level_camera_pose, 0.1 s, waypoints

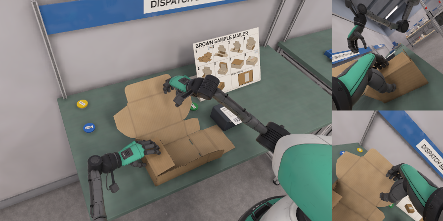R 71 704 702, -14 97 20, -58 -24 78, 55, tips 15 12 125, 21 82 125, 4 81 126, -13 82 121, -27 84 109. L -3 875 529, 59 74 32, -65 68 -35, 64, tips 15 -7 124, 21 -86 126, 4 -86 125, -13 -87 121, -28 -89 109. Base. Camera 1834, 5 74 67, 100 -7 0
R518676426486597520442476578055t500500500i500500500m500500500r500500500l500500500 L499719382559574532435568465064t500500500i500500500m500500500r500500500l500500500 B500500500

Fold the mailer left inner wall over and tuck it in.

R510672437485597520442475578054i500499500r500499500 L499719382559574532435567465063i500501500m500502500l500501500
